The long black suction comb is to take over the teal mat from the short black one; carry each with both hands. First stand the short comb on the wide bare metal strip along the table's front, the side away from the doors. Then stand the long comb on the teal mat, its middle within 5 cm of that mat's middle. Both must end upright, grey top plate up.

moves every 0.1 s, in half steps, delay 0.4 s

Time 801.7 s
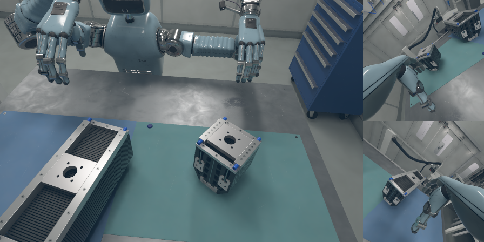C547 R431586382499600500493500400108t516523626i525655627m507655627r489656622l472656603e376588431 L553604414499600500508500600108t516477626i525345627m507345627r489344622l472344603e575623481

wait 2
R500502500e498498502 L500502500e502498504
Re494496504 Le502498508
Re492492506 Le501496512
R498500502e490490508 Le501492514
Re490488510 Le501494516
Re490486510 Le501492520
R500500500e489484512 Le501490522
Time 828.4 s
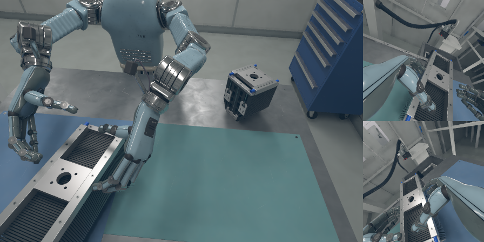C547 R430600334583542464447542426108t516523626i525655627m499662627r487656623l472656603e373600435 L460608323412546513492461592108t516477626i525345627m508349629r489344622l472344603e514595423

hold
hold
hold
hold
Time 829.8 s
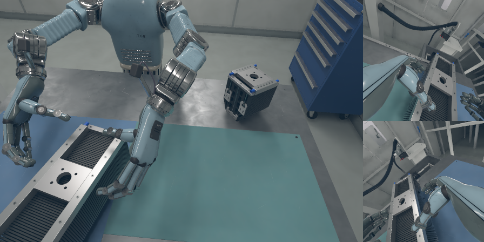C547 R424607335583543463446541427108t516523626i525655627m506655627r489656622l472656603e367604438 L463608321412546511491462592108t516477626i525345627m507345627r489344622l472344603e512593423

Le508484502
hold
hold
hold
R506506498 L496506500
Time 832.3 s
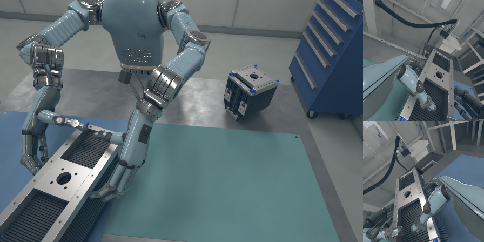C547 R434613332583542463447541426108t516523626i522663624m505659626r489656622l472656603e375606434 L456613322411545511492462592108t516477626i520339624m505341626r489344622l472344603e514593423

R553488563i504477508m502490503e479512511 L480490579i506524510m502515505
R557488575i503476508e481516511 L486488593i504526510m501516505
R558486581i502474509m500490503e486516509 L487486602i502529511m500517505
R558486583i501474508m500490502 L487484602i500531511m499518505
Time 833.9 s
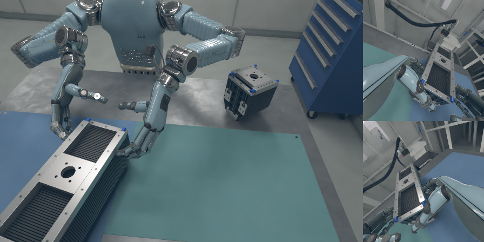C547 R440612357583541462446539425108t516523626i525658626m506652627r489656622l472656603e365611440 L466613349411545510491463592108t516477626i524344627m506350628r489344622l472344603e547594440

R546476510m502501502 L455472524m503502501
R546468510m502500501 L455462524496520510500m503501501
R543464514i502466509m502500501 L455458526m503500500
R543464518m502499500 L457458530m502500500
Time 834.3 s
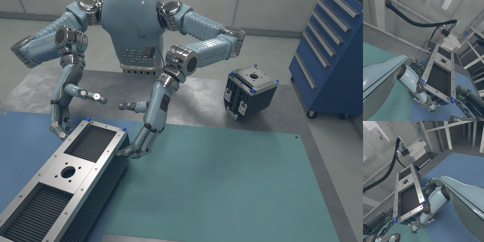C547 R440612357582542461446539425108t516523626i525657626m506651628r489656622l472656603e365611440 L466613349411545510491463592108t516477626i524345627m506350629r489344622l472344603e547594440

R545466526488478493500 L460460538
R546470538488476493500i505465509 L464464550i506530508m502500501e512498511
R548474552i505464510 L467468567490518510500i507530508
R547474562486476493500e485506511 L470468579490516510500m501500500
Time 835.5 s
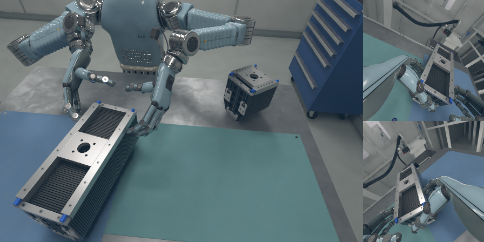C547 R444609375584542465449540424108t516523626i521657627m507654628r489656622l472656603e362610442 L469610368411545507487461591108t516477626i521344627m508346628r489344622l472344603e558588452

R539502514490478496500i508462508e496512506 L459496526492520510500
R538504512494480496500 L461500522496520508500
R528504511498484496500 L475502515498514504500
R514504511500490498500 L492502508498510500500i504533508
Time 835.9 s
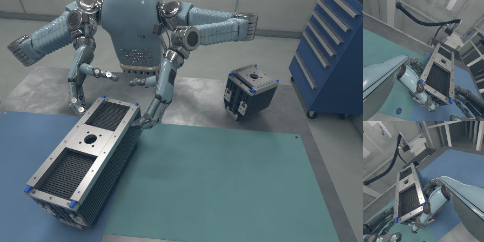C547 R445610380585541467450541424108t516523626i522656627m507655628r489656622l472656603e361611442 L470612373411546506486461591108t516477626i523344627m507345628r489344622l472344603e561587457

R501500514500490498500i501466507 L504496504498508500500i502531507
R495496516498490498500i500474505 L510492502496508502500i500526505
R490494506i499483503 L510490494i499518503
R486492491i499491501 L509490484i498509501
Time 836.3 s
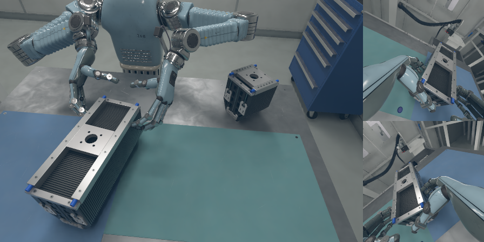C547 R444613381583543465448541425108t516523626i530652628m507655628r489656622l472656603e361611443 L471614374411546504484461590108t516477626i530347628m507345627r489344622l472344603e562588457

R482492465i499497500 L496488458i498504501
R479492439i500504500e492496506 L483486431i498497499
R476492421i501510499e498492498 L478496419i498489498
R476492423i501514498 L480500423i497478495e453514444
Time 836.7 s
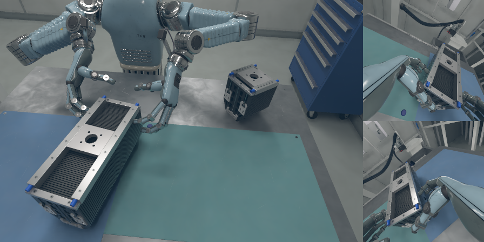C547 R440615382583544466448542426104t516523626i531631635m507655628r489656622l472656603e358612445 L475615372412547504483461590105t516477626i532367634m507345627r489344622l472344603e562588458

R483494445i500516496 L485500443i496478494e464504462
R487498469i497517494 L491498468i496485495e477502477
R494500490i496513495 L497496486i497493497
Ri496508496
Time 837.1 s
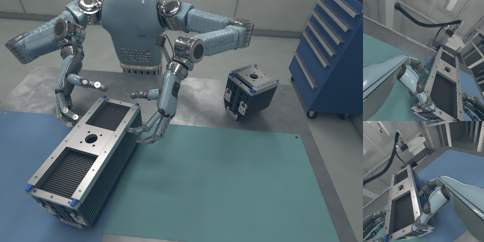C547 R436614370585543468450542424104t516523626i529632635m507655628r489656622l472656603e357611445 L472614359411546506486461591105t516477626i530368634m507345627r489344622l472344603e556592449

Ri498504498
hold
hold
hold
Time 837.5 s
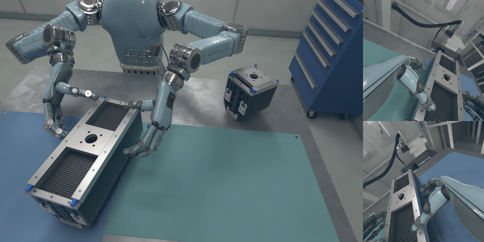C547 R433614361585542468451541424108t516523626i528649630m507655628r489656622l472656603e358611445 L470614350411546506487462591108t516477626i525346628m507345627r489344622l472344603e550593442

hold
R504496502 L504496502
L504496500
hold
hold
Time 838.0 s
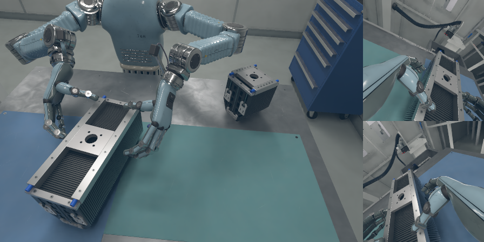C547 R434614361585542468450541424108t516523626i525655627m507655628r489656622l472656603e358611445 L470614350411546506486462591108t516477626i525345627m507345627r489344622l472344603e550593442

R502498498 L492498502
R504498494 L486498501
R506498494 L484500499500502500500
R506498494500502500500 L484500501
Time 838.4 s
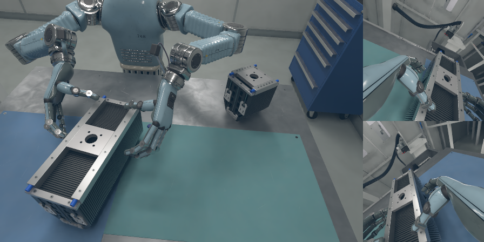C547 R434613361585542468450541424108t516523626i525655627m507655628r489656622l472656603e358611444 L471614350411546506486462591108t516477626i525345627m507345627r489344622l472344603e550593442

R512498497 L482498503
R518498497 L480498507
R524498497498494498500 L475498511502506502500
R526498499498490496500 L469500513502510504500
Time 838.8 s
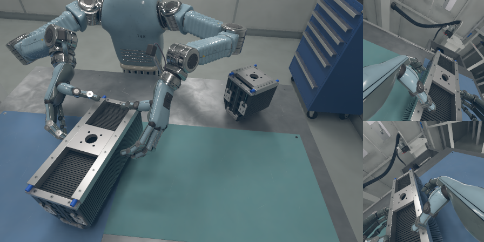C547 R435613360585542468450541424108t516523626i525655627m507655628r489656622l472656603e359611443 L468614350411546506487462591108t516477626i525345627m507345627r489344622l472344603e549593441

R530498501498488494500 L465500514502512506500
R534500500498486494500i502495503m500499500 L459504514502514506500i502505503m500501501
R534502498i503492504 L459504512502514506500i503509505m501504502
R532502497498486494500i504490506m501495502 L461506510i504511506m501506503
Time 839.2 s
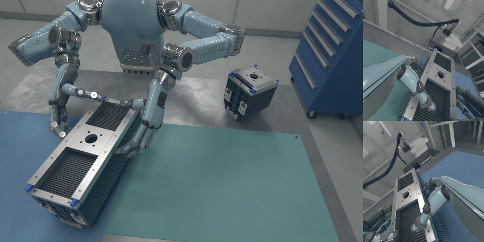C547 R438613359585542468451541423108t516523626i524657626m507655628r489656622l472656603e362611442 L464613351411546508488461592108t516477626i524343626m507345627r489344622l472344603e547593440

Ri504488507m501494503 Li504513507m502507504
Ri504486507m501493503 Li504515507m502508504
R528500495i505484508m502492503 L462500508i505516508m502508505
R530496495494482494500i505483508m502492503 L459496510500518508500i505517508m502509504
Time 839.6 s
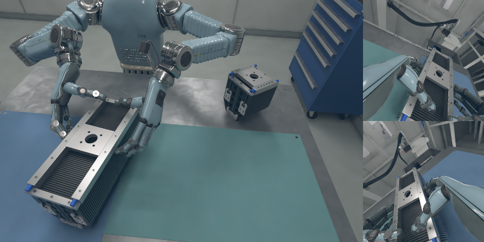C547 R440612360585542468451541423108t516523626i522663623m506660625r489656622l472656603e363611441 L463613352411545508489462592108t516477626i522337623m505340625r489344622l472344603e547593440

R530490495492482494500i505483508m502492503 L459490510496518510500i505518508m502509504
R532482497490482494500i506482508 L457484512494518510500i506519508m503509504
R534478498488480493500i506482507m502493502 L459476512491520512500i506519507
R534474500486480493500i507481507 L459470512491520512500i507519507
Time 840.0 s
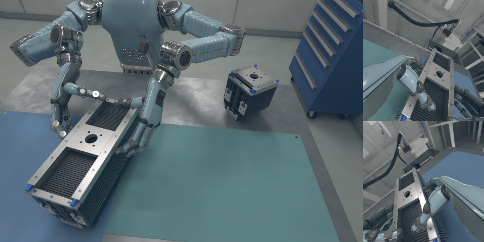C547 R439613359585542467450541423108t516523626i522661624m506658626r489656622l472656603e363611441 L463613352411546507488462591108t516477626i522339624m505342626r489344622l472344603e547593440

R534470500i507481507m503493502 L457468512489520512500i507520507m504508503
R534468502486480493500i508480507 L457464514i507520507
R534460504i508479508 L459456518i508521507m504509502
R532454507i508478508m503493503 L461450520487518511500i508522507
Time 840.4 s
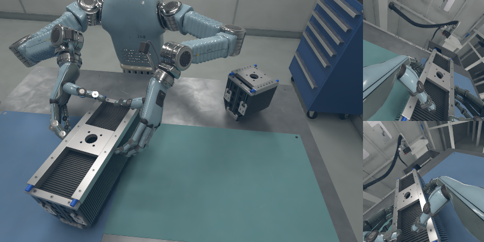C547 R439612359584542466449539423108t516523626i521659626m505656627r489656622l472656603e363611441 L463613351411546506487463592108t516477626i521341626m505343627r489344622l472344603e548593440

R530452509484482493500i509477508 L465448520i508523508m504510503
R530454511482484495500i509476508m503493503 L469452521486516509500i509524508m504510503
L471458521m503511503
Ri510476507 Li509524507m503510502
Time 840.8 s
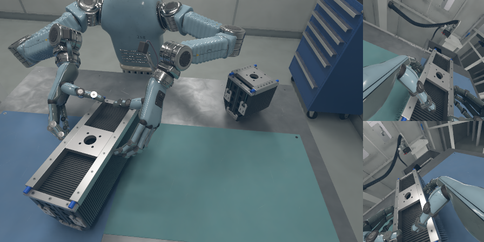C547 R439611357584542466449540424108t516523626i520659626m506656627r489656622l472656603e363610441 L463612350411545507488462592108t516477626i521341626m506343627r489344622l472344603e547593440

Li510524507
Ri510476507m502495501 Lm502509502
Ri510476507m502496501 L461462518
R530464509i511475507m502497501e496498504 L461460518i511524506m501508502
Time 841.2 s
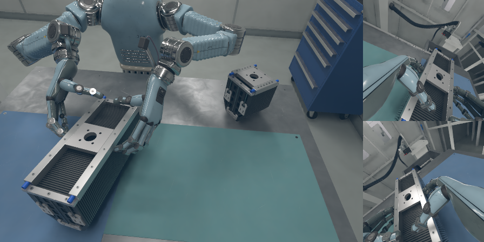C547 R439609358584542466449540424108t516523626i520658626m507654628r489656622l472656603e363609440 L464610350411546506487462591108t516477626i521343627m507344628r489344622l472344603e547592440

R530458509 L465456518
R530450509i511475507m501498500 L467448521486516509500i511525506m500507502
R528438509484484497500i512474507 L469434521i511524506
R528428509m500499500 L473422519486514509500i511524506
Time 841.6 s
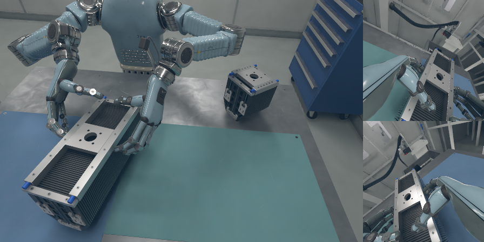C547 R439609358584542466449540424108t516523626i521657626m507653628r489656622l472656603e363609440 L464610350411545506487462591108t516477626i521344627m508346628r489344622l472344603e547592440

R538430510i512474507 L481428517i511523506m499502500
R550442508480482497500i512474507m499501500 L493434518484514509500m499500500
R570458507482478497500i510473507m499502499 L511450517486512509500m499498499
R584466506484476495500m499503499 L527460515485510511500m499497499
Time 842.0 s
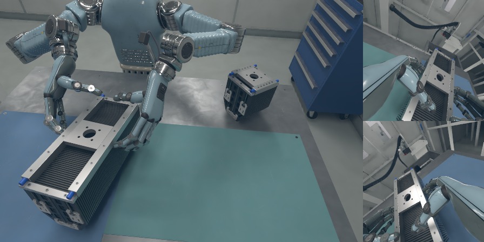C547 R438605358584542466449541425108t516523626i522656627m508652628r489656622l472656603e364606440 L464606350411546506486461591108t516477626i524345627m508350629r489344622l472344603e547590440

R600466505484476495500 L543464518485510511500m499495499e533502530
R608464505482474495500e549494478 L555462519485510511500m500495499e536500538
R614464507480472495500e551494480 L561460521485508511500i509524507
R614464509482474495500i508474507 L561460521486508509500
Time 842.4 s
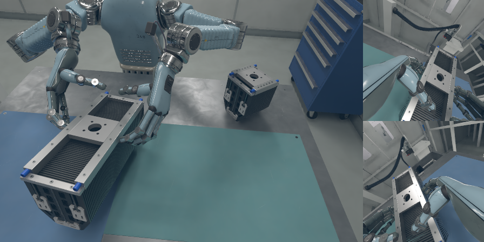C547 R444600357585542468451541423108t516523626i526656627m507653628r489656622l472656603e367603438 L471601350411545505485460591108t516477626i525345627m507350629r489344622l472344603e548588441

R616462509482474495500 L561460521486510509500
R616460509482474495500 L561462521486510509500i509525508
R614462513482474495500i508474507 L559462519486508509500i509526508
R613462519480474493500e560490491 L557460519486508509500
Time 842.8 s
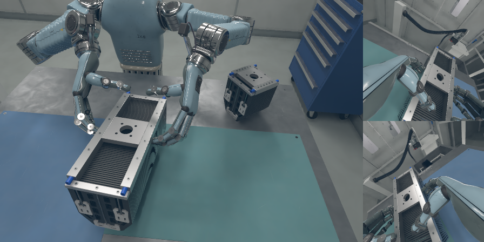C547 R463601356587542475457542420108t516523626i526655627m507655627r489656622l472656603e379601433 L490601351410543501481459589108t516477626i525344627m507345627r489344622l472344603e556587449

R615464523482474493500 L557460521486508509500
R617462525482472493500 L557462525484508509500i509527508
R619464525482472493500i508475507 L557464527484508509500
R617464525482474491500 L555460527486510509500i509528508
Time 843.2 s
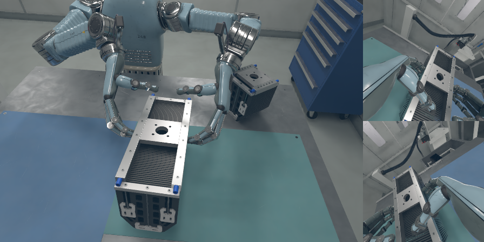C547 R482601355589542482464542417108t516523626i526655627m507655627r489656622l472656603e394600429 L511601352409542497478457588108t516477626i525343627m507345627r489344622l472344603e562587457

R611464529482474491500 L551460526486510507500e509498520
R603462531482474491500 L545460526484510507500i508529508e507494514
R591462530482474491500i507475508e550488508 L531462523484510507500i508530508
R577466528482478491500 L517466519
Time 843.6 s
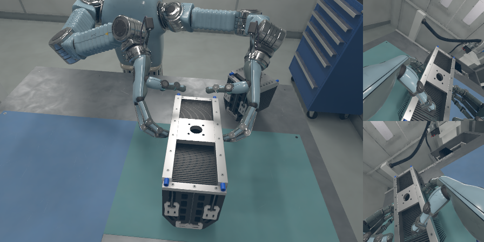C547 R499601356590542489470543415108t516523626i526655627m507655627r489656622l472656603e408597428 L529601354409540493474456586108t516477626i525342627m507345627r489344622l472344603e566586464

R563474525480480491500 L501478514486514507500i508530507
R547488524 L485490511486514507500i508531507
R533500520i509475507 L470504505
R527504521i509476506 L462508504
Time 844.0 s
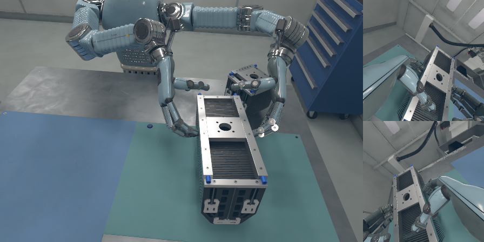C547 R518601358591541497477544413108t516523626i524655628m507655627r489656622l472656603e422594430 L548600358409539489470455584108t516477626i525343627m507345627r489344622l472344603e568584469

R527502523484482491500 L462504506
R531498525 L463502510
R531500523490482494500 L464504508492516506500i504529508
R529500519494484494500 L466504506496516504500
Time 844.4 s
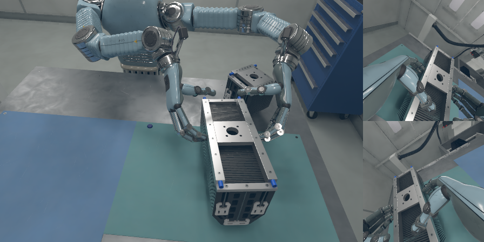C547 R522607358591541497478542412108t516523626i524655628m507655627r489656622l472656603e426596431 L552606358409539488470455584108t516477626i526345627m507345627r489344622l472344603e568586471

R521502515496486496500 L470504505498514502500
R516504511498488498500 L472506503500512502500
R516502509500490498500i501479505 L470504501i500528507
R517498513498488496500i499483504 Li498525507
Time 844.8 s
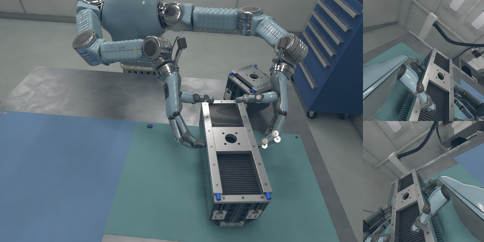C547 R522612358591541497478542412108t516523626i528654628m507655627r489656622l472656603e425600431 L553612358409539488470456584108t516477626i528345627m507345627r489344622l472344603e569588471

Ri497486504 L466498504500516504500i497523506
R521494517i497488504 Li496521506
Ri496490504 Li496520506
Ri497491503 Li496520506
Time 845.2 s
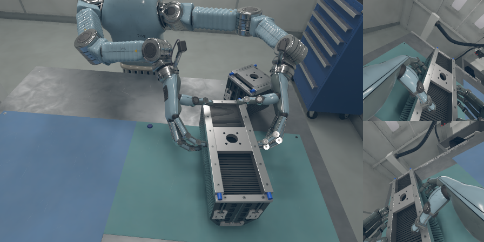C547 R521614356591542496476542413108t516523626i533647630m507655627r489656622l472656603e427600432 L554613358409540486468455583108t516477626i533350629m507345627r489344622l472344603e569589470

Ri497492503 Li497519506
R517500513i497493503 Li498518506
Ri498493503 Li498518506
Ri498494503 L468506503i498517505
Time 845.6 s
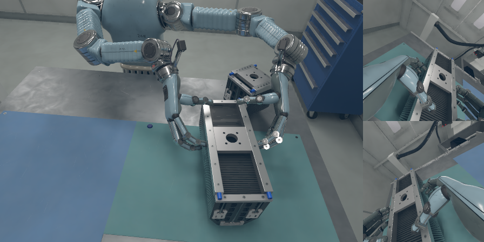C547 R521614357591541496477541412108t516523626i531648630m507655627r489656622l472656603e426601432 L554613358410540487468456584108t516477626i530350629m507345627r489344622l472344603e569589470

Ri498494503 Li497516505
Ri497495502
Ri498495502 Li497514505
Ri499495502
Li498513505
Ri500494502 Li499512504
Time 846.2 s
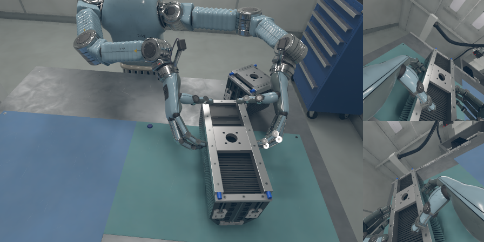C547 R521613357591541497478541411108t516523626i527651629m507655627r489656622l472656603e426601432 L553612358409540487468457584108t516477626i527349629m507345627r489344622l472344603e569589470

Ri500494502
Ri500494502 Li500511504
Ri501494502
R514502507 L476510505i500510504
Ri501494503 Li500509504
Ri501495503
L474510501i500509504
R512502507i502494503 Li500509503
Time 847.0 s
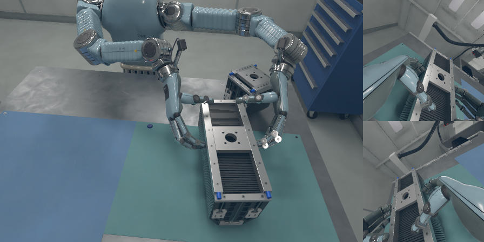C547 R522613358591541498479541411108t516523626i524655627m507655627r489656622l472656603e426601432 L553612358409540487469457585108t516477626i524348629m507345627r489344622l472344603e569589470

Ri502494503 Li500508503
R512502505
Li500508503
Li501508504
Ri502493503
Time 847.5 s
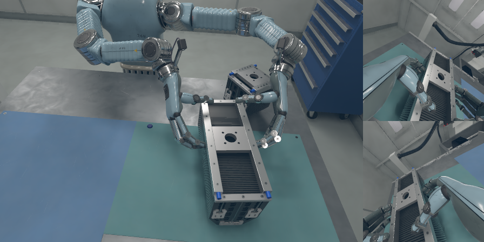C547 R522613358591541498479541411108t516523626i524656627m507655627r489656622l472656603e426601432 L552612358409540488469457585108t516477626i525347628m507345627r489344622l472344603e569589470

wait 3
Li501509503
Li502509503
Ri502492503
hold
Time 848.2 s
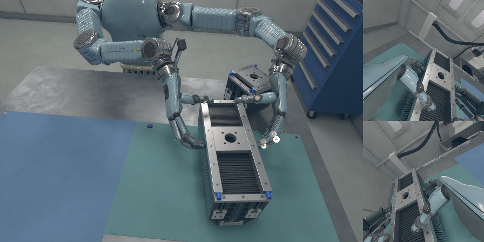C547 R522613358591541498479541411108t516523626i525656627m507655627r489656622l472656603e426601432 L552613358409540489470456585108t516477626i524345627m507345627r489344622l472344603e568589469

hold
R500502502502496498500 L496504502502506502500
R486502499502498500500e482498495 L512504503502502500500
R466500498500498500500i500493503 L530500505
R450494500i499500500 L544494506i500500501
R450482500i498505498 L546482504i499494498
R458462502i499507497 L538464504i499493497
R476436509 L522438511i499494497
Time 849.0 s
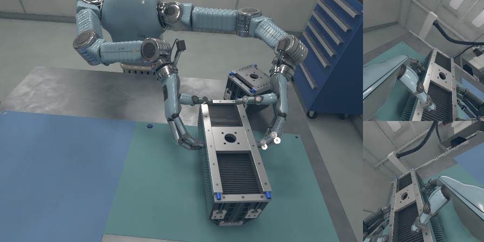C547 R521614357591541497478542412108t516523626i526652629m507655627r489656622l472656603e425601431 L553613358409540489470456584108t516477626i526348629m507345627r489344622l472344603e568589469

R491418518 L505420518
R499414530e500448500 L501414528
R498422536e500450500 L499420532
R497444528e496466502 L499442528
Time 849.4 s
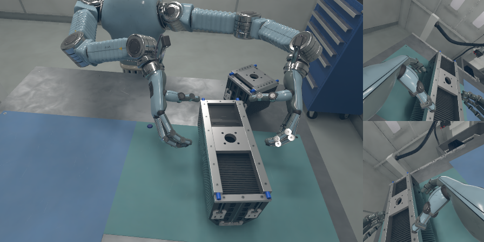C547 R511610357591541498479542412108t516523626i525653628m507655627r489656622l472656603e415601429 L563609359409540490471455585108t516477626i525348629m507345627r489344622l472344603e567590465

R497468516 L499466518
R500486508 L498486508
hold
hold
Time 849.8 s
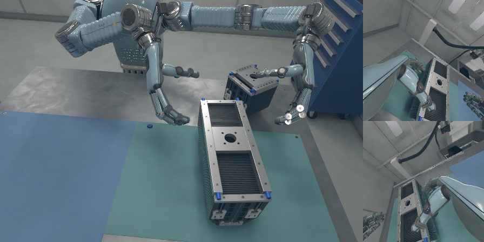C547 R510592363591541498479542412108t516523626i525655627m507655627r489656622l472656603e415591429 L564591364409540490471455584108t516477626i525345627m507345627r489344622l472344603e566583466

L500498500
hold
hold
hold
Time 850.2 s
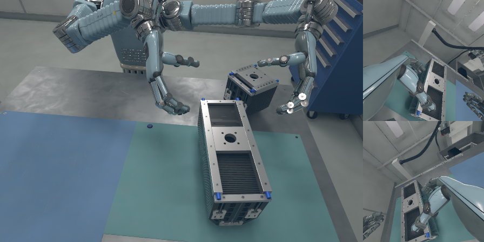C547 R509587365591541498479542412108t516523626i525655627m507655627r489656622l472656603e415588429 L563587367409540490471455584108t516477626i525345627m507345627r489344622l472344603e566581468

hold
L498500502
hold
L498498502
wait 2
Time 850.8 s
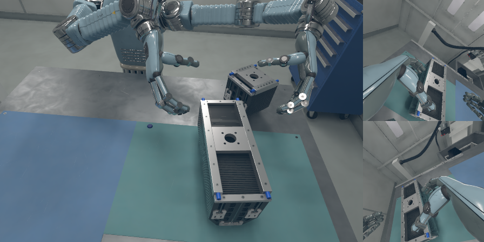C547 R509587365591541498479542412108t516523626i525655627m507655627r489656622l472656603e415588429 L564587367409540490471455585108t516477626i525345627m507345627r489344622l472344603e566581468

hold
hold
hold
hold
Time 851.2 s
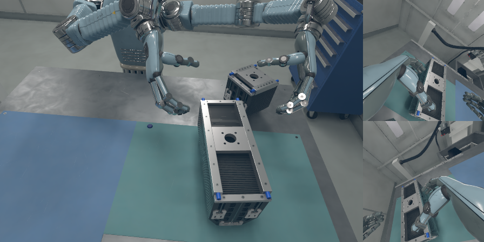C547 R509587365591541498479542412108t516523626i525655627m507655627r489656622l472656603e415588429 L563587367409540490471455585108t516477626i525345627m507345627r489344622l472344603e566581468

hold
hold
hold
hold
